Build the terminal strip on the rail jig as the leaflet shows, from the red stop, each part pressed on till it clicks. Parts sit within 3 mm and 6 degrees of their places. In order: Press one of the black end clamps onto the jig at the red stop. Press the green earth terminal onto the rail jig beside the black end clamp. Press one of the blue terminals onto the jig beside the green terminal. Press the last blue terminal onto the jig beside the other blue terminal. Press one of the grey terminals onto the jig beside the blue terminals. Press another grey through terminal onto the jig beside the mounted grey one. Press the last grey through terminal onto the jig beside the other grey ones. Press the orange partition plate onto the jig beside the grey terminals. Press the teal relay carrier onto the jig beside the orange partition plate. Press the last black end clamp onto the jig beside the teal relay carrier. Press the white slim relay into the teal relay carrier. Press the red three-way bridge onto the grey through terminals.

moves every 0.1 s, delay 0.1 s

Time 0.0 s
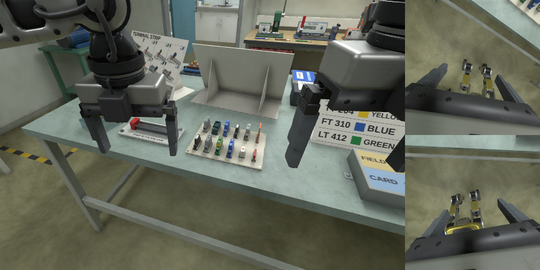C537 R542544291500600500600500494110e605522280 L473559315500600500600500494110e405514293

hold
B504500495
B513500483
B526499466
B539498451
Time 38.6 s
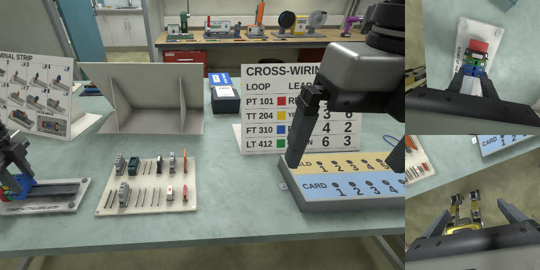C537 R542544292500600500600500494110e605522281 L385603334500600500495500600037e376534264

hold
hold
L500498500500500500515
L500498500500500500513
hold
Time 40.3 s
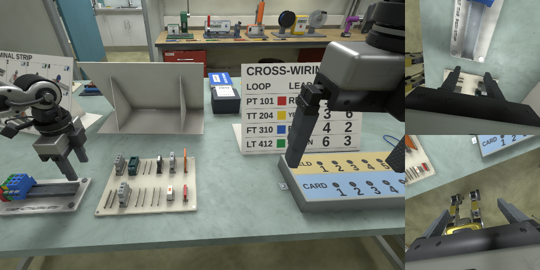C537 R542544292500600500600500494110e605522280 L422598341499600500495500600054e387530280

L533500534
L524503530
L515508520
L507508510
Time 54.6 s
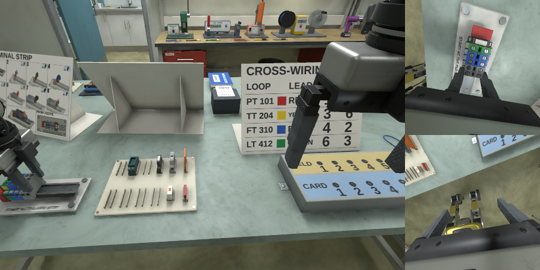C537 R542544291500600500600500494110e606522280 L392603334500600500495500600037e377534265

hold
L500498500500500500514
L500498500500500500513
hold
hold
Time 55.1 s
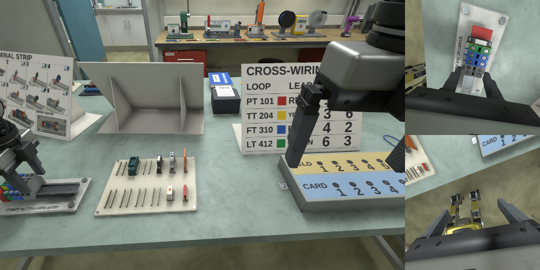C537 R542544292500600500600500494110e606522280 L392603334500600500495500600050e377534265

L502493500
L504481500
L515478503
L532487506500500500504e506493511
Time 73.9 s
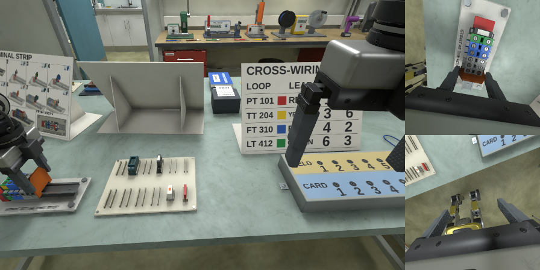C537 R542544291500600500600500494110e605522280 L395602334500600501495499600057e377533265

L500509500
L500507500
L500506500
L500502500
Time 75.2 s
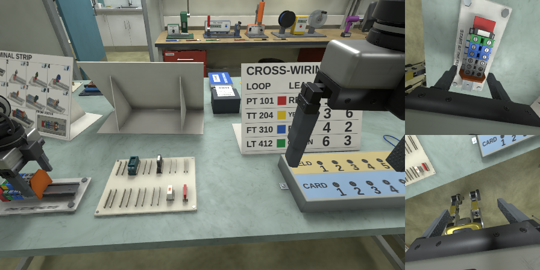C537 R542544292500600500600500494110e605522280 L395603334500600501495499600070e377534265

L500480500e500491498
L507473501
L518476503500500500504
L530487506
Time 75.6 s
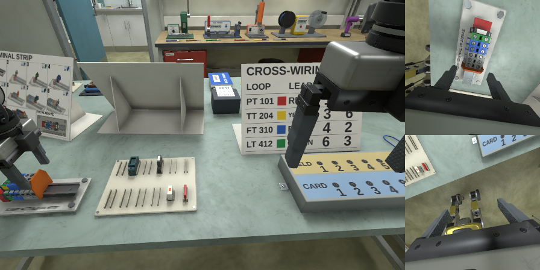C537 R542544292500600500600500494110e605522281 L397595335500600501495499600071e377531265

L540501508
L547510510
L548512512
L547511516
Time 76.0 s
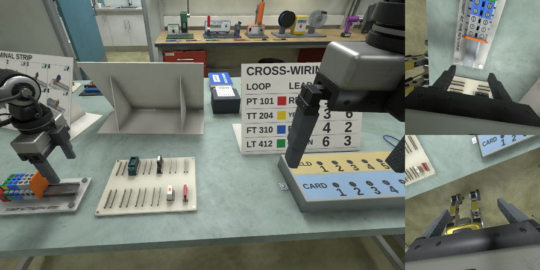C537 R542544291500600500600500494110e605522280 L412594338500600501495499600074e381530273

L545510520
L543509524
L541507528e535501534
L538506528e536501531
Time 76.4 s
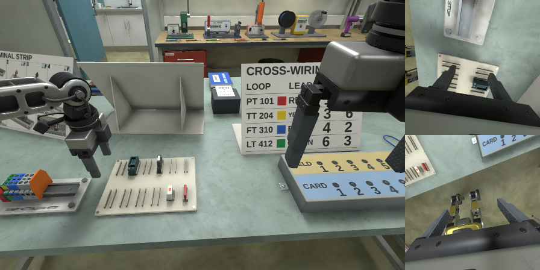C537 R542544291500600500600500494110e605522280 L432599346500600500495500600074e392532287

L533506526e534502525
L524509520
L514510512
L507508506
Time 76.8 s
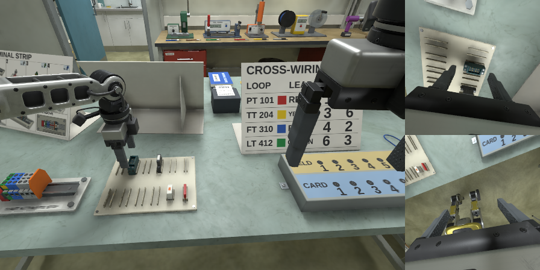C537 R542544291500600500600500494110e605521280 L447602357500600500495500600074e407532298

L502504502
hold
hold
L500500500
L500502500
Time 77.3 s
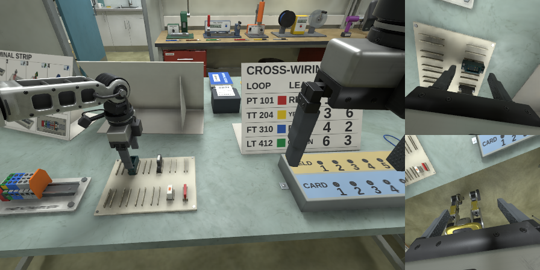C537 R542544292500600500600500494110e605521280 L448604358500600501495499600074e409533299

L500509500
L500517500
L500519500
L500516500
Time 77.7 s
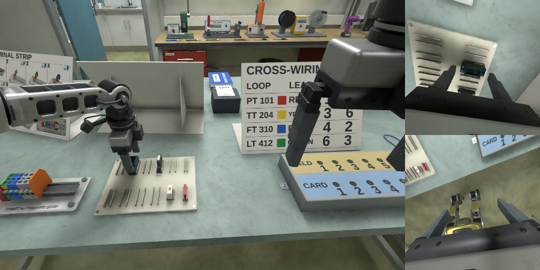C537 R542544291500600500600500494110e605521280 L448607358500600501495499600074e410535299

L500509500
hold
hold
L500500500500501500489
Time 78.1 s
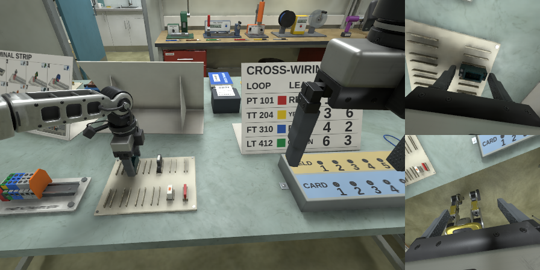C537 R542544292500600500600500494110e605521280 L448612358500600501495499600074e410537300

hold
hold
hold
L500500500500500500460
L500500500500500500460
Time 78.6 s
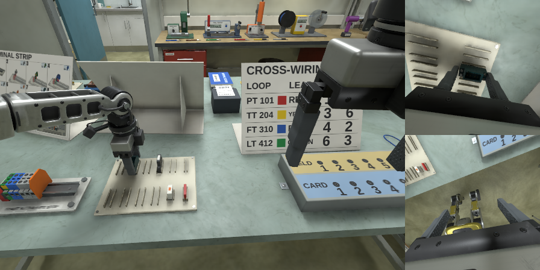C537 R542544292500600500600500494110e605521280 L448612358500600501495499600063e410537300

L500500500500500500490
L500500500500500500490
L500500500500500500490
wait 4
L500486499
L497473498
L486472490
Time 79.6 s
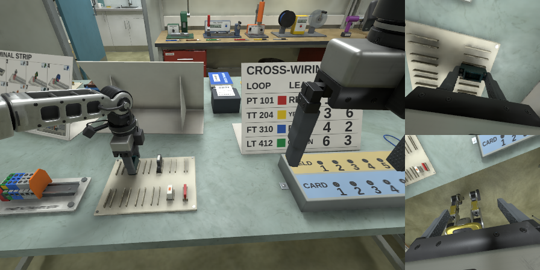C537 R542544291500600500600500494110e605521280 L448611358500600500495500600057e410536299

L474482479
L464492472
L460499469
L457502469
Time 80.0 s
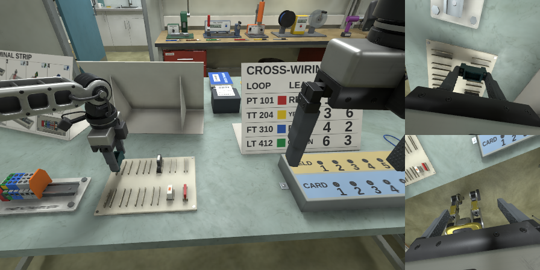C537 R542544292500600500600500494110e605522280 L438601350500600501495499600057e398532292

L456502471
L454502476
L454501482
L458501488e485499476
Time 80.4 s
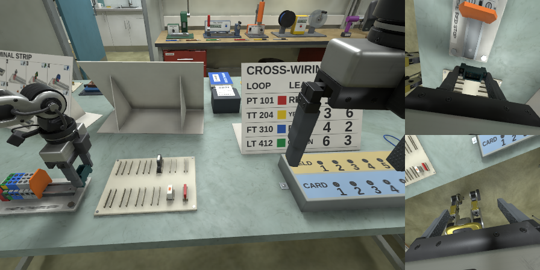C537 R542544292500600500600500494110e605522280 L419602338500600501495499600057e384532277

L465502493e490497482
L473502497
L481502498
L489501499
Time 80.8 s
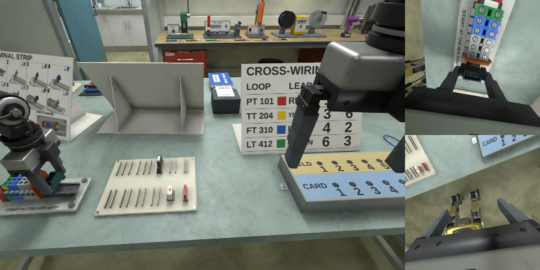C537 R542544292500600500600500494110e606522280 L403603335500600501495499600057e379533268

hold
hold
hold
L498501500
L495503500
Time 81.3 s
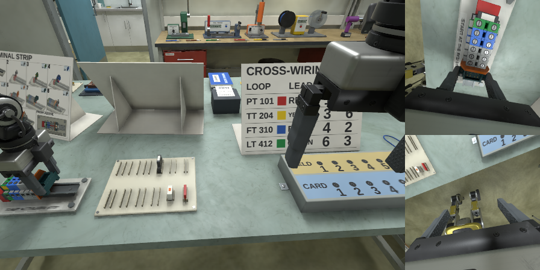C537 R542544291500600500600500494110e605522280 L401604334500600501495499600057e378533267

L495504500
L497505500
L499506500
L499508500
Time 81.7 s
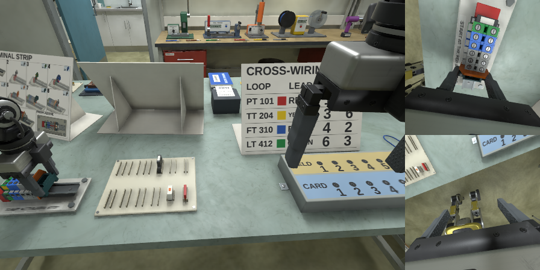C537 R542544292500600500600500494110e605522280 L399605334500600501495499600057e378533267

L499510500501500501500
L499512500
L499511500
hold
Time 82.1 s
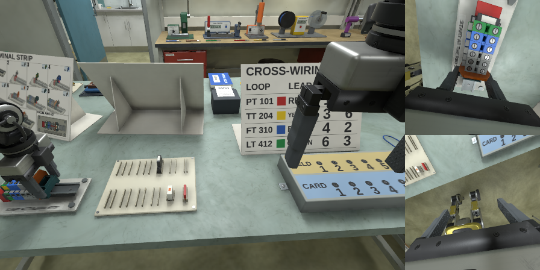C537 R542544292500600500600500494110e605522281 L399607335499600502495498600057e378534268

L499503500
L500499500
L500498500
hold
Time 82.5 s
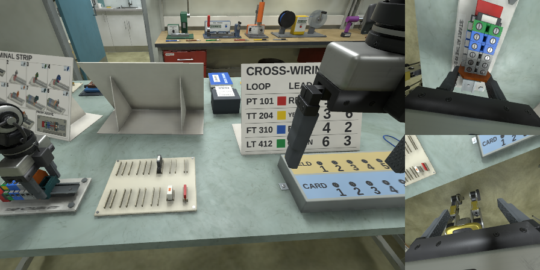C537 R542544291500600500600500494110e605522280 L399607334500600501495499600057e378534267

hold
L500498500500500500514
L500498500500500500513
hold
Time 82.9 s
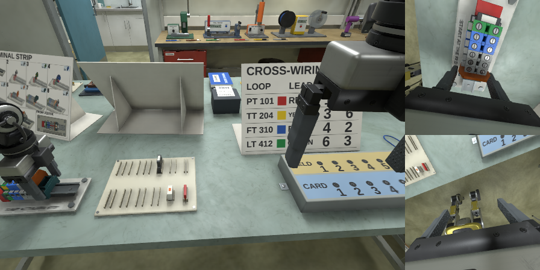C537 R542544291500600500600500494110e606522280 L399607334500600502495498600071e378534267

hold
L500493500
L500478500
L504468501500500500497
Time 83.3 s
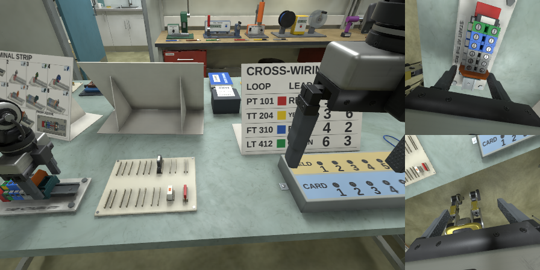C537 R542544291500600500600500494110e606522280 L399605334500600501495499600070e378534267

L511465502
L524476505499500500490
L540493509
L550506512499500500492e518496530
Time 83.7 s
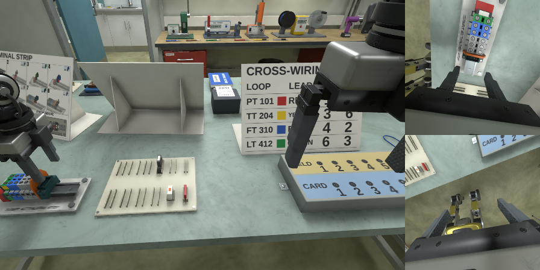C537 R542544292500600500600500494110e606522281 L407593336500600501495499600057e378531268

L552509513e520496530
L551508515
L551507517
L551506520
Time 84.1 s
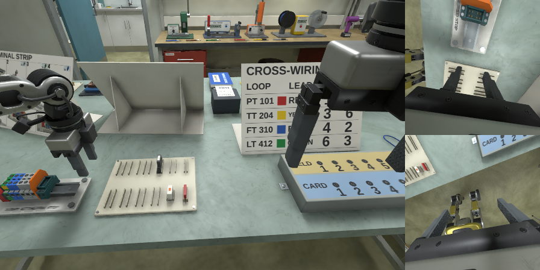C537 R542544292500600500600500494110e605522280 L429596342499600500495500600049e387530281

L550505522
L550504522
L549504522
L547504521
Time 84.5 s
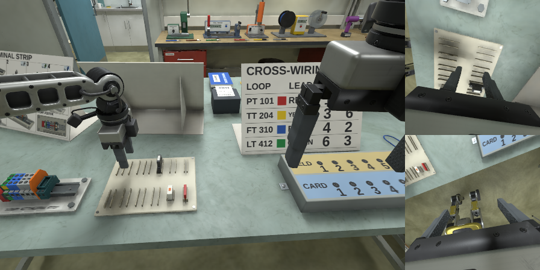C537 R542544291500600500600500494110e605522280 L451598351499600500495500600049e403531295

L543505519
L533507515
L520510510
L510510505
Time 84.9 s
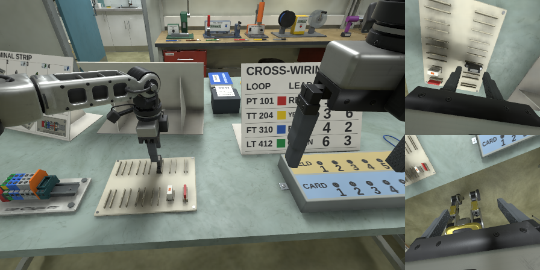C537 R542544291500600500600500494110e605522280 L467601358499600500495500600049e420533304

hold
hold
hold
hold
hold
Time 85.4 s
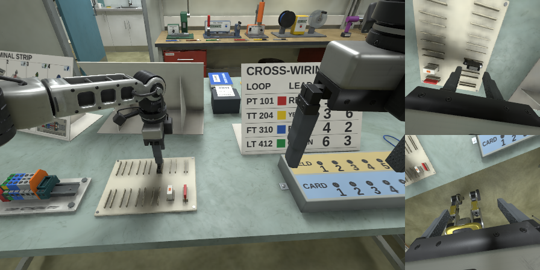C537 R542544291500600500600500494110e605522280 L469603359500600501495499600049e423535305

L499500500
hold
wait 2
L500508500
L500516500e503504501
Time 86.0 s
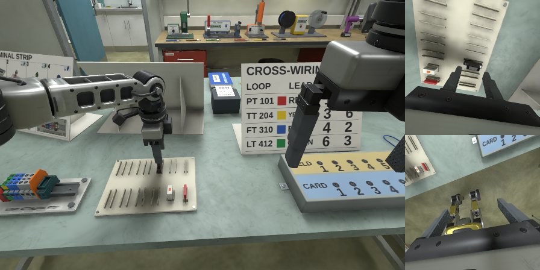C537 R542544291500600500600500494110e605522280 L469603359500600501495499600049e423535305

L500518500
L500513500
L500508500
hold
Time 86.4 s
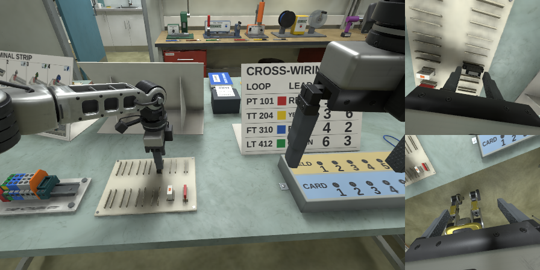C537 R542544292500600500600500494110e605522280 L469609359500600500495500600049e424537305

hold
L500500500500500500488
hold
hold
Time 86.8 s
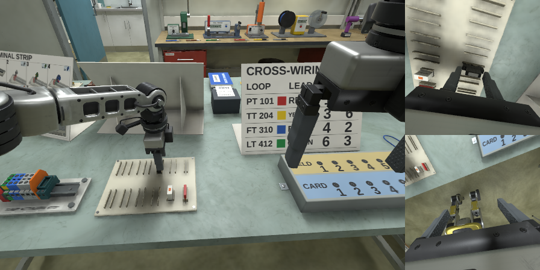C537 R542544291500600500600500494110e605522280 L469610359500600501495499600040e424538305

hold
L500500500500500500463
hold
hold
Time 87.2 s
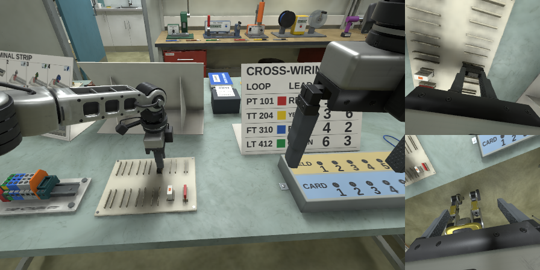C537 R542544291500600500600500494110e605522280 L469610359500600501495499600031e424538305

hold
L500485500
L496471498
L482472492
L467482485
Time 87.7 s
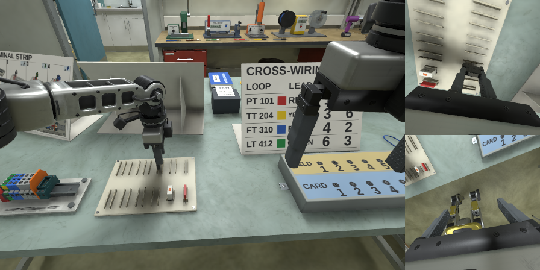C537 R542544291500600500600500494110e605522280 L468604359500600501495499600031e422535305

L456492481
L451498479
L449501478
L449502478
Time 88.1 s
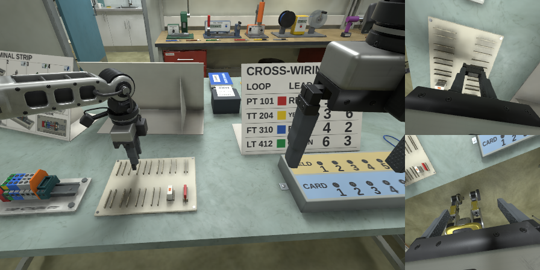C537 R542544291500600500600500494110e606522280 L451599352500600501495499600031e405531297

L450502477
L450502478
L451501479500500501500
L454501481e476498468
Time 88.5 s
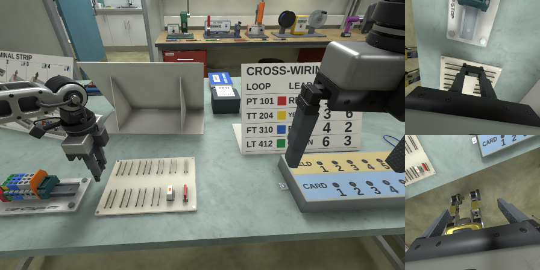C537 R542544291500600500600500494110e606522280 L432600343500600501495499600031e389532283

L459502485
L464503490
L472503494
L480502497
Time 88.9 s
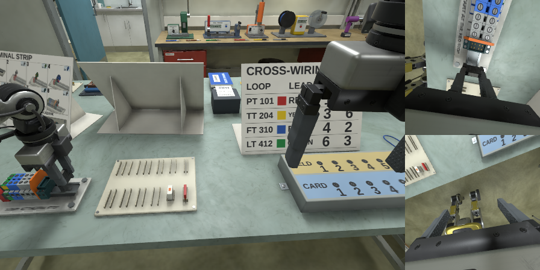C537 R542544292500600500600500494110e605522280 L410601335499600501495499600031e380532271

L489501500
L496500500
hold
hold
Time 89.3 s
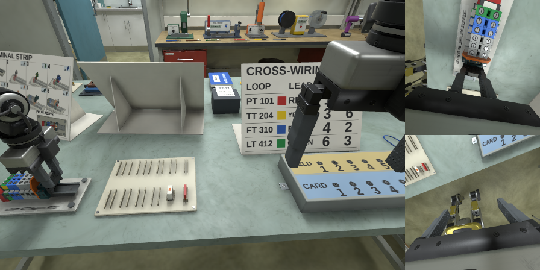C537 R542544291500600500600500494110e605522280 L405601335499600501495499600031e379533269

L498503500
L496506500
L497508500
L498508500
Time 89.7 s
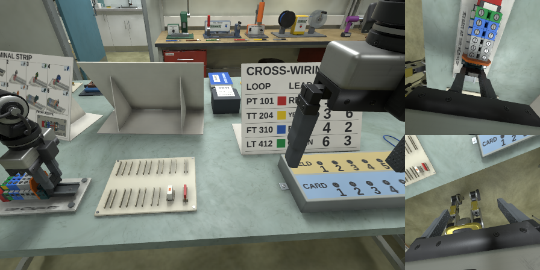C537 R542544291500600500600500494110e605522280 L404603335499600501495499600031e379533268

L499509500
L500509500
L500507500
L500506500500500500500
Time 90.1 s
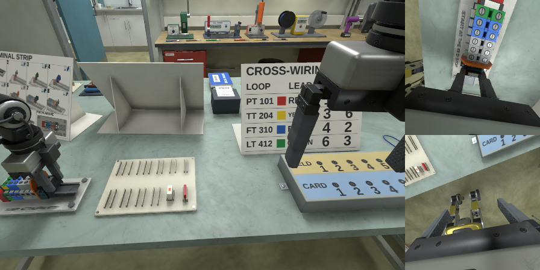C537 R542544292500600500600500494110e605522281 L404605335499600501495499600031e379534269

L499502500
L499499500
L499498500
hold
hold
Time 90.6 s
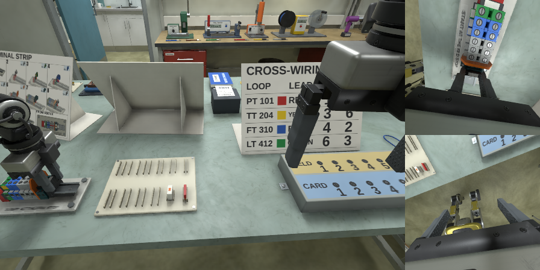C537 R542544291500600500600500494110e605522280 L404605334500600501495499600031e379534268

L499498500500500500514
L499498500500500500513
L500498500
hold
L501493500
